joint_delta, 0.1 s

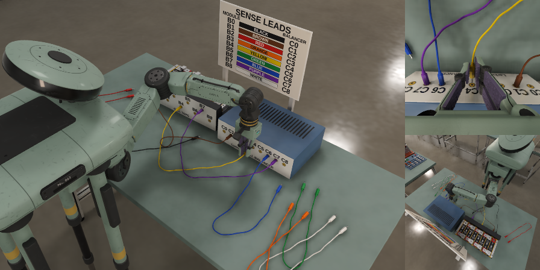R joints -22 106 84 98 -107 -94 -80, 667 -250 74, 0 0 -100, -3 100 0, 10. Torso joints 564. Base. Camera -273 -847 1138, 56 49 -67, 66 -75 0

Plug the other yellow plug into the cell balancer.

R498498501504503504499490 B500500500
